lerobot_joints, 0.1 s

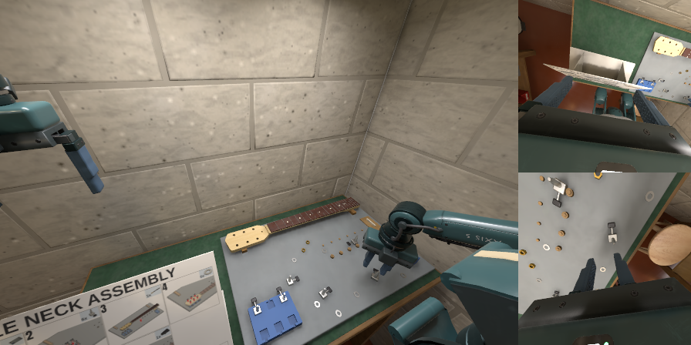R joints 90 106 -117 121 -104 66 -109, 252 -464 94, 1 1 -100, -81 -59 -2, 34. L joints 122 42 -91 98 117 -106 60, 414 184 448, 0 0 -100, 0 -100 0, 110. Torso joints 442. Base. Head -22 32. Camera 112 -34 608, 79 -32 -53, -37 -93 0
{"right_j1.pos": 89.6, "right_j2.pos": 105.7, "right_j3.pos": -116.8, "right_j4.pos": 120.6, "right_j5.pos": -104.0, "right_j6.pos": 66.0, "right_j7.pos": -108.6, "right_grip.pos": 31, "left_j1.pos": 122.5, "left_j2.pos": 42.1, "left_j3.pos": -91.4, "left_j4.pos": 98.4, "left_j5.pos": 117.5, "left_j6.pos": -106.1, "left_j7.pos": 59.9, "left_grip.pos": 100, "t1.pos": 441.6, "forward.pos": 0.0, "left.pos": 0.0, "turn_left.pos": 0.0, "pan.pos": -22.0, "tilt.pos": 32.1}

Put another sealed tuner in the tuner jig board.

{"right_j1.pos": 88.4, "right_j2.pos": 105.9, "right_j3.pos": -117.9, "right_j4.pos": 116.7, "right_j5.pos": -103.6, "right_j6.pos": 63.3, "right_j7.pos": -108.4, "right_grip.pos": 31, "left_j1.pos": 122.5, "left_j2.pos": 42.2, "left_j3.pos": -91.4, "left_j4.pos": 98.4, "left_j5.pos": 117.5, "left_j6.pos": -106.2, "left_j7.pos": 59.9, "left_grip.pos": 100, "t1.pos": 441.5, "forward.pos": 0.0, "left.pos": 0.1, "turn_left.pos": 0.0, "pan.pos": -22.0, "tilt.pos": 32.1}
